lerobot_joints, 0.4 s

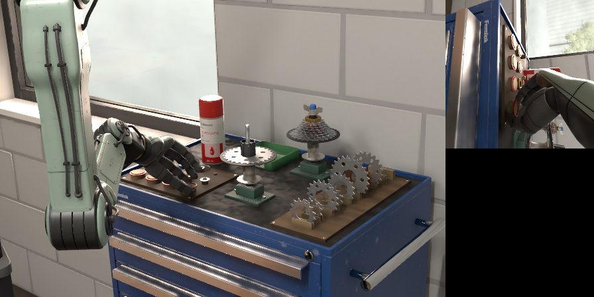R joints -62 -7 108 -41 -56 -6, 430 353 23, 66 -24 -71, 44 89 11, 37, tips 19 28 149, 27 85 150, 5 83 150, -16 79 145. Torso joints 820. Base. Camera -190 -1109 656, 42 85 -33, 89 -46 -5
{"j1.pos": -61.9, "j2.pos": -6.8, "j3.pos": 108.3, "j4.pos": -40.5, "j5.pos": -56.0, "j6.pos": -5.9, "grip.pos": 33, "thumb_x.pos": 19.3, "thumb_y.pos": 27.5, "thumb_z.pos": 148.7, "index_x.pos": 27.3, "index_y.pos": 84.9, "index_z.pos": 150.2, "middle_x.pos": 5.2, "middle_y.pos": 83.3, "middle_z.pos": 149.6, "ring_x.pos": -16.0, "ring_y.pos": 79.0, "ring_z.pos": 145.3, "t1.pos": 819.9, "forward.pos": 0.0, "left.pos": 0.0, "turn_left.pos": 0.0}

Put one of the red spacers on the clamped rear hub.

{"j1.pos": -61.9, "j2.pos": -6.5, "j3.pos": 111.0, "j4.pos": -39.3, "j5.pos": -58.3, "j6.pos": -8.2, "grip.pos": 20, "thumb_x.pos": 20.4, "thumb_y.pos": 28.2, "thumb_z.pos": 148.7, "index_x.pos": 27.0, "index_y.pos": 81.3, "index_z.pos": 149.0, "middle_x.pos": 5.2, "middle_y.pos": 83.2, "middle_z.pos": 149.6, "ring_x.pos": -16.1, "ring_y.pos": 79.0, "ring_z.pos": 145.3, "t1.pos": 819.9, "forward.pos": 0.0, "left.pos": 0.0, "turn_left.pos": 0.0}
